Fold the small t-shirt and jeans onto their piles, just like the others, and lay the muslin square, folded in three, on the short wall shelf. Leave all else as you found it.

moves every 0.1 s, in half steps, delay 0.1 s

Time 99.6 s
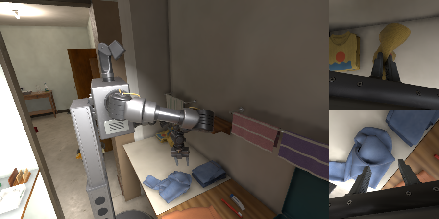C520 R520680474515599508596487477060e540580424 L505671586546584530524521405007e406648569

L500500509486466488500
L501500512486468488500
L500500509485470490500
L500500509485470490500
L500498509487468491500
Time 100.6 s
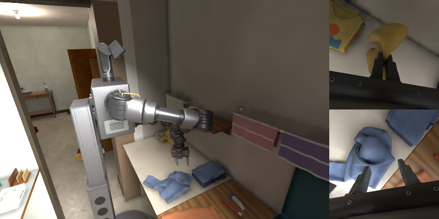C520 R520680474515599508596487477060e540580424 L505671591544583533571490431007e407647571

L499498506482464482500
L500496509483464485500
L499496511484464483500
L499496511484466483500
L499496511484466483500
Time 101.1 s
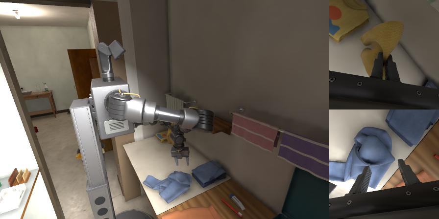C520 R520680474515599508596487477060e540580424 L505670593546582535585470458007e407647569

L499496511484466483500
L499496511485468481500
L498498513487470482500
L497498514486470484500
L497498514487472485500
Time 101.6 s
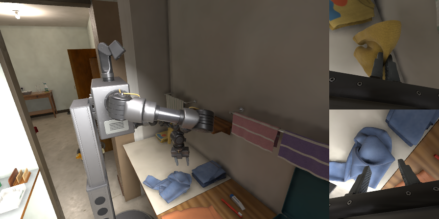C520 R520680474515599508596487477060e540580424 L504669596549579537587453486007e408649565

L497498514490476484500
L497498514492478485500
L496496516494482486500
L497496519496484487500
L497498519497488487500
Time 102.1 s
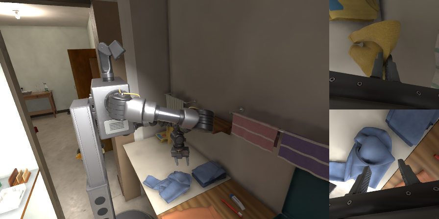C520 R520680474515599508596487477060e540580424 L504669600551576540581442506007e408650557

L497500519499492488500
L498498521502494487500
L498498526502496487500e503506441
L497496532504498484500e505504440
L497498537503500481500e504502448
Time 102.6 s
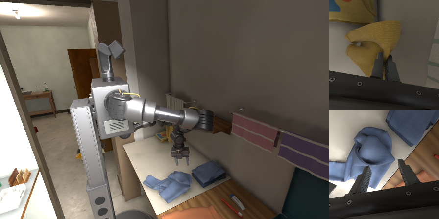C520 R520680474515599508596487477060e540580424 L503669605557570543574434511007e409652544

L497496541504500478500
L496496543504500478500
L496496543504500475500
L498494544504500475500
L499494542502500474500
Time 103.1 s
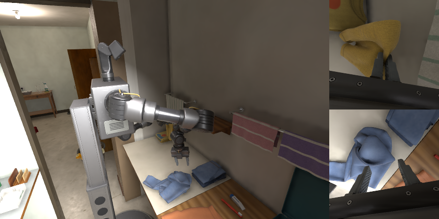C520 R520680474515599508596487477060e540580424 L503668616568557545561421508006e407652541

L499494542503500477500
L498496539502500479500
L498494535501500480500
L497496528501500485500
L499496520501498489500
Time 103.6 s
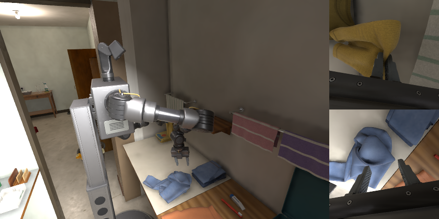C520 R520680474515599508596487477060e540580424 L503667625578543546545411507006e405652547

L499498511501500494500
L501498503
hold
hold
hold
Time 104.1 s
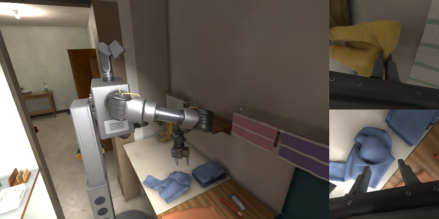C520 R520680474515599508596487477060e540580424 L503666627579541546542410507006e405652548

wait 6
L499500511500500496500
L500500522499500493500
L499502538498500490500
L500504545499500488500
L500504549498502486500
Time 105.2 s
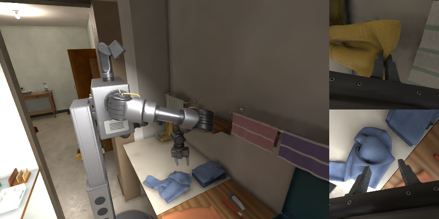C520 R520680473515599508596487477060e540580424 L503667632581537546538408507006e405651553

L499502551498502486500
L500502549498500486500
L504504547498500486500
L509506540500500487500
L509506536500500487500
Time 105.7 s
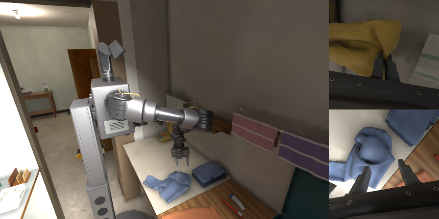C520 R520680474515598508596487477060e540580424 L503668644585528545527404508006e407649563

L514508530502500487500
L515508528501500489500
L522510527501500489500
L525510526501500489500
L525512521503500490500
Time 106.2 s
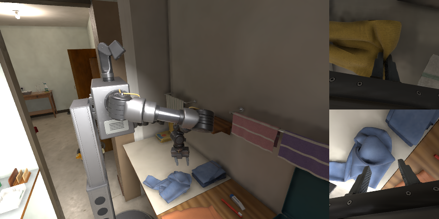C520 R520680474515598508596487477060e540580424 L507670651587519545517402507006e412647570

L521514517502500492500
L517516511501500494500
L512514508
L503514504
L494516499
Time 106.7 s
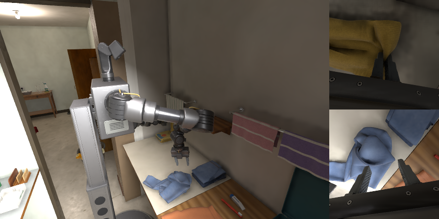C520 R520680474515599508596487477060e540580424 L512674655588514545512401506006e416644575

L486516493499500502500
L481516488
L476516486496500503500
L474516485496500503500
L473514487497500505500
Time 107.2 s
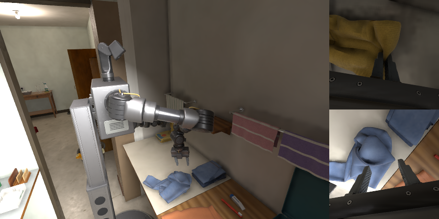C520 R520680474515599508596487477060e540580424 L508678653588516545514401508006e413646572

L471516486497500505500
L469516487496500507500
L464518482496500507500
L464516482496500507500
L462518481496500507500
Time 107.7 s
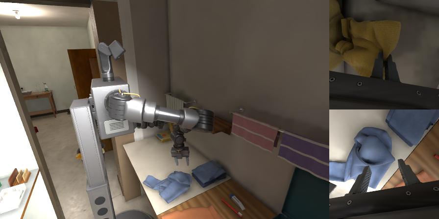C520 R520680474515599508596487477060e540580424 L500682649587522544520403510006e406648567

L466520483496500509500
L466526483495500511500
L466532483495500511500
L465534485495500511500
L468538484495500511500
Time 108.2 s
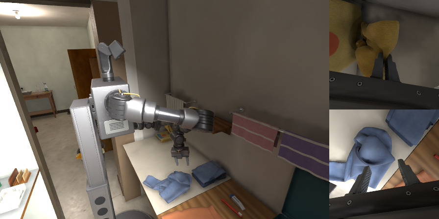C520 R520680474515599508596487477060e540580424 L492688645585531543528405514006e400650563

L471536486495500511500
L472538484495500511500
L471538486494500508500
L474540485494500508500
L477540488496500509500
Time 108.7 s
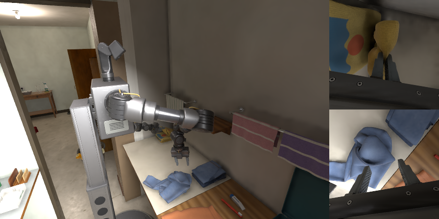C520 R520680474515599508596487477060e540580424 L484697641582540541535408518006e396650562

L480536490496500509500
L484532492496500507500
L487526494497500505500
L489522495497500505500
L493518496
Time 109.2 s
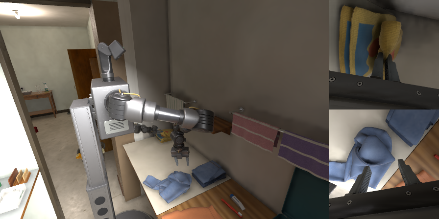C520 R520680474515599508596487477060e540580424 L480705639579546540541411521006e394650561

L494518495498500504500
L495514497498500504500
L496510498
hold
hold
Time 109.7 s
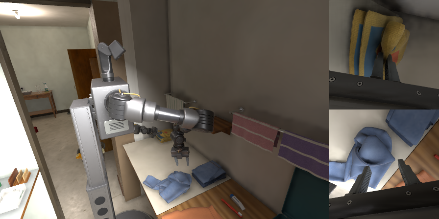C520 R520680474515599508596487477060e540580424 L479709638578548540543412522006e395650562

hold
L493500496500500500500
L487498494502500496503
L487498494
L493496496501500498515
L496494498
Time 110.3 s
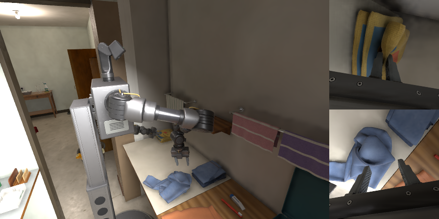C520 R520680474515599508596487477060e540580424 L477708637579546540541411521015e393650561

L494500495499500502510
L495498497
L493502496
L491500496
L486500493499500502503
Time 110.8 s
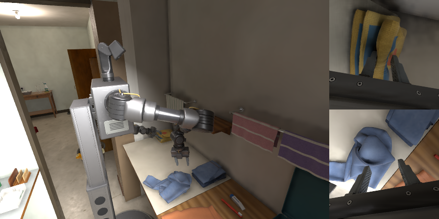C520 R520680474515599508596487477060e540580424 L476707637579546540541411521031e392650559

L477500488
L468502484498500504500
L463502479
L462502479498500504500
L465500480498500504500
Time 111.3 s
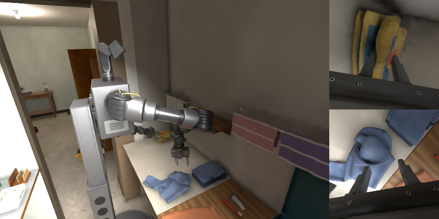C520 R520680474515599508596487477060e540580424 L470707633578548540543412522034e386651555

L467498481498500504504
L474492480497502505500
L476482477497502510505
L479468474499504515500
L480458472500506518500
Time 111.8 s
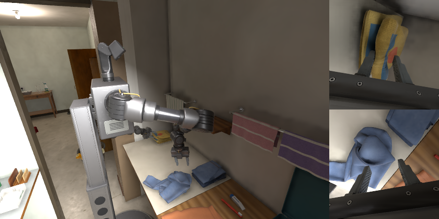C520 R520680474515599508596487477060e540580424 L463705628576553538548415523040e379650549

L485450472501508521500
L487446473502510523504
L488446474502510523500
L489450477501508521500
L493460479501508516500
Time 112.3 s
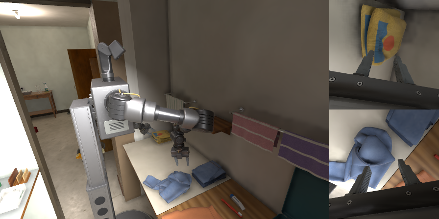C520 R520680474515599508596487477060e540580424 L459692621567566534564425518044e372649548

L496468485501506512500
L499482493
L499494497499502502504
L500500500
hold
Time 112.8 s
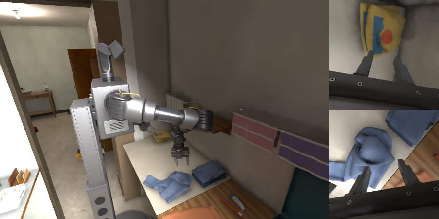C520 R520680474515599508596487477060e540580424 L458687619564570532570430516047e370648551

L500500500500500500497
hold
hold
L501500503504504502497
L502502505509510504494
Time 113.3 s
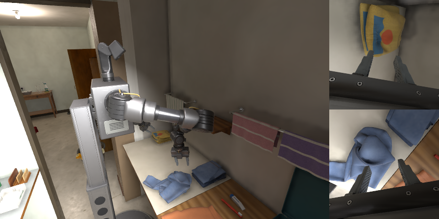C520 R520680474515599508596487477060e540580424 L458687619564570532570430515043e370648551

L505504507513516509500
L507506508515518510495
L506506510519520512500
L505506512521524511495
L507506513523526512500
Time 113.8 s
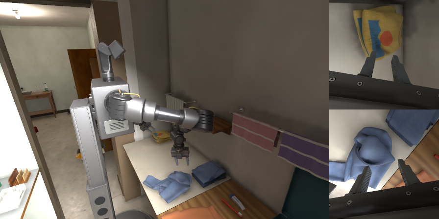C520 R520680474515599508596487477060e540580424 L460688621563571532576436493029e369647555

L508508511522526513495
L508508511522526513500
L508506511524528514496
L508508511522528513500
L508508511522526513496
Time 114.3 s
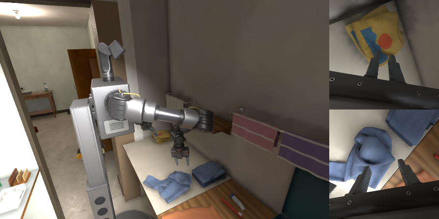C520 R520680474515599508596487477060e540580424 L462690624562572531578449464020e368645562

L508510511521526511500
L506510510523526512496
L507514508523528512500
L508514511524528514497
L508516511524528514500
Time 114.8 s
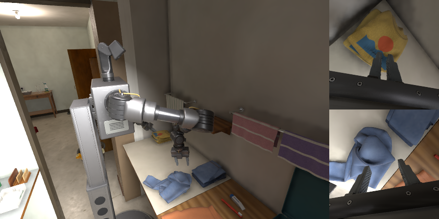C520 R520680474515598508596487477060e540580424 L464693627561573531571467438008e368644568

L507516513525528512500
L506518510523528512500
L506518510521528513492
L507518508519524512500
L505520507517522511500
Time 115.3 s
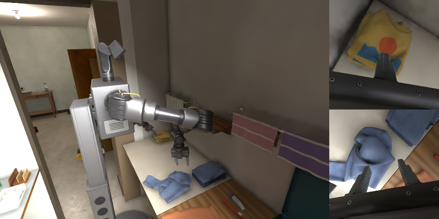C520 R520680474515598508596487477060e540580424 L466698629561573531556488418000e368641574

L505522503514518507500
L504524502513514506500
L502528501509508504500
L502532501505506503500
L502536501504504502500
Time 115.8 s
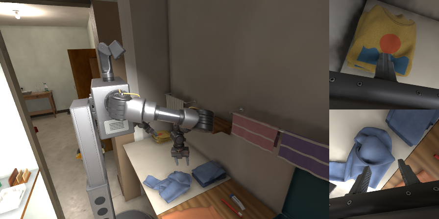C520 R520680474515598508596487477060e540580424 L466704630560573531548498412000e370641576

L502540501504504502500
L500534500
L498526499502502501514
L496518498499502502507
hold
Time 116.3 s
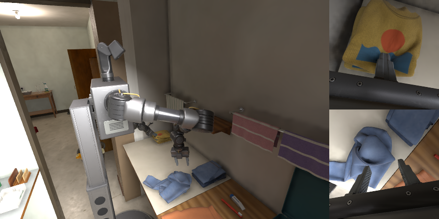C520 R520680473515598508596487477060e540580424 L467709630561572532546500411005e372642576

L500520500
L501518498498500504511
hold
hold
hold
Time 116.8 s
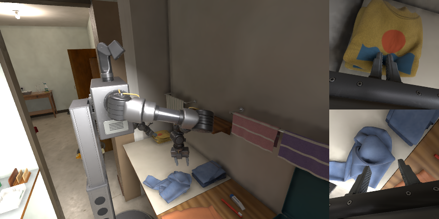C520 R520680473515598508596487477060e540580424 L467709631561572532546500411013e372642576

L502520496498500504520
hold
L501520494
hold
L501520494496502503522
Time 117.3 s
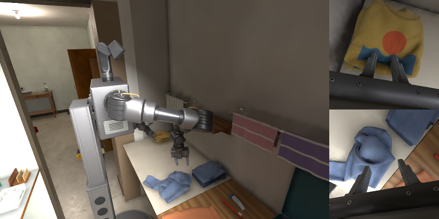C520 R520680473515598508596487477060e540580424 L467709631561572533546501411030e372642575

hold
hold
L501522494
L501522494496500504522
hold
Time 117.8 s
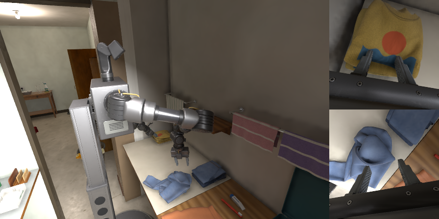C520 R520680473515598508596487477060e540580424 L467709631562572532546501411063e372642575

hold
hold
L498524495497502505520
hold
hold
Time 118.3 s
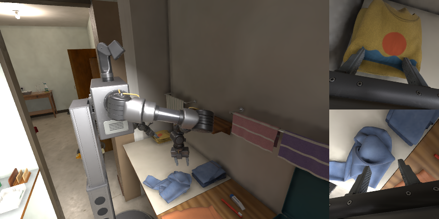C520 R520680473515598508596487477060e540580424 L467709631562572532545501411086e372642576

hold
L504522497498500504516
L508524502
R504502504 L509524500
hold
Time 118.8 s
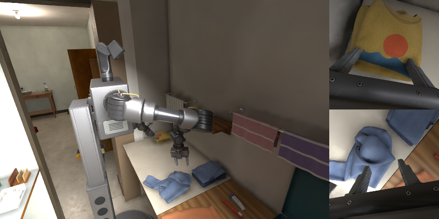C520 R520680473515598508596487477060e540580424 L466709630561572531545501411102e372642576

L503520499499500502508
hold
hold
R501500503
hold
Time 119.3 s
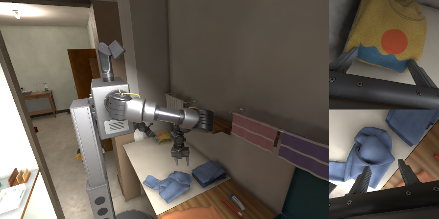C520 R520680474515599508596487477060e540580423 L467712630561573531545501411110e373643575

hold
hold
hold
hold
hold
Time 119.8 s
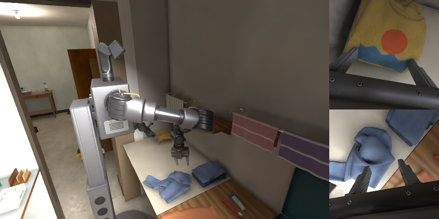C520 R520680474515599508596487477060e540580424 L467712630561573531545501411110e373642575

hold
hold
L498490499498500499500
L498478499498498499500
L497466501
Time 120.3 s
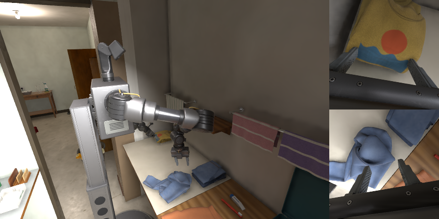C520 R520680474515599508596487477060e540580424 L467710630561573531546500411110e372642575

L498462499498498499500
L498462499498498499500
L499468497496496498500
L499476497495494497500
L497484496493492496496
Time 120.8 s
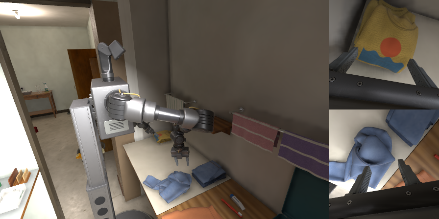C520 R520680473515599508596487477060e540580424 L466702629561573531548497412110e369641576

L496486494492490494500
L494488490488488492492
L492488489486484488500
L491488491485480486496
L492490489485478486500
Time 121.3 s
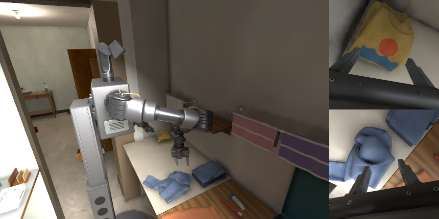C520 R520680474515599508596487477060e540580424 L465699628563571531558484420098e367642572

L489492490483478485495
L487494489481478484500
L487492489479476483496
L487492489479476483500
L487494489482476482496
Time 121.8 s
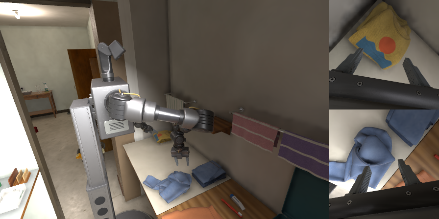C520 R520680474515599508596487477060e540580424 L462697625566568533568464437089e365644564

L490496493484478483500
L493498492483480485500
L491498496483480485500
L491502496484480483495
L488504496482480482500
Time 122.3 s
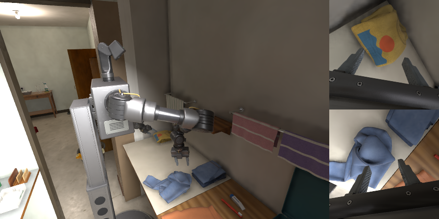C520 R520680474515599508596487477060e540580424 L460696623569563535572447456080e365645556

L489506495481482479497
L490506497481482479500
L491508496479482479497
L491510496479482479500
L491510496480482477500
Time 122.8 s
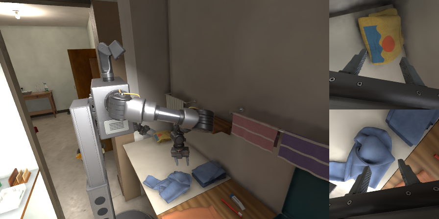C520 R520680474515599508596487477060e540580424 L457698622574557536566428477074e365647550

L490512497480482477500
L490512497480484477495
L490512497481484479500
L492512498481486479500
L492512498483486480500
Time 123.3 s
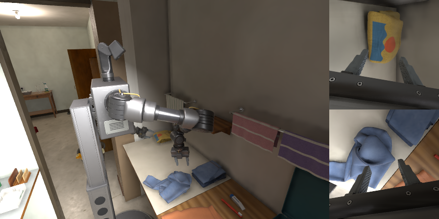C520 R520680473515599508596487477060e540580424 L455701622579548538553415499069e367648545

L494512499485488481497
L494512499486488484500
L494510499489490486500
L495508497490492488500
L496504498493494492500
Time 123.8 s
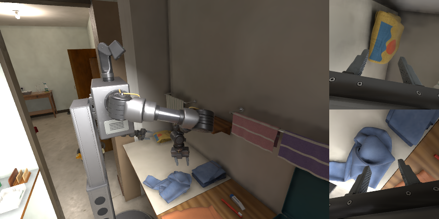C520 R520680474515599508596487477060e540580424 L453704621581542541540409513066e369648543

L497500501496496496500
hold
hold
hold
L504506504499500502500
L509514509498500504500
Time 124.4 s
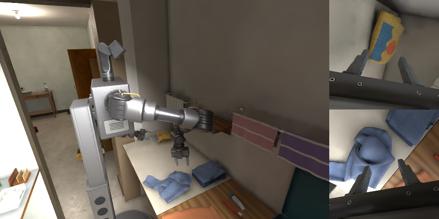C520 R520680473515599508596487477060e540580424 L453704622581541541538409516066e370649543

L513522515496498504500
L514526516495498506500
L518528518493498505500
L522526518495500506500
L522520518496500504500
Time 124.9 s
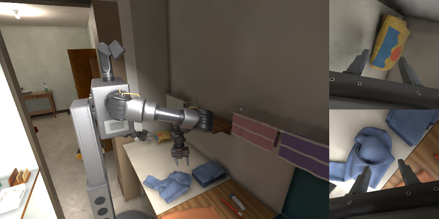C520 R520680473515599508596487477060e540580424 L457710626579546540542411520066e375650549

L521514515496500503500
L524508514
L530504515499500502500
L532500516
L532500516
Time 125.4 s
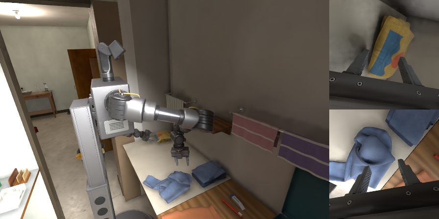C520 R520680473515598508596487477060e540580424 L464712630578548539543412521066e381650554

L525500512
L518498509500500500497
L507498504500500500507
L504498502500500500490
L500498500501500498490
